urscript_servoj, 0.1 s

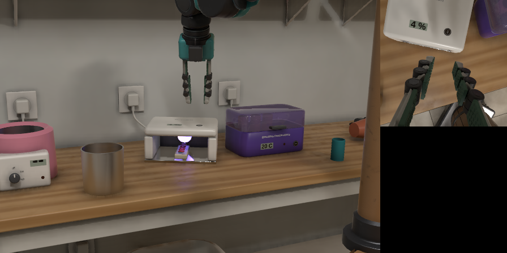R joints -62 27 104 -14 76 46, 614 596 199, 33 10 -94, 31 -95 0, 33. Camera -490 158 389, 90 37 -22, 38 -92 1
servoj([-1.0853, 0.4759, 1.8155, -0.2491, 1.3235, 0.8035])
rq_move(183)

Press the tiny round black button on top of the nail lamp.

servoj([-1.0953, 0.4589, 1.8136, -0.2514, 1.3271, 0.8136])
rq_move(111)
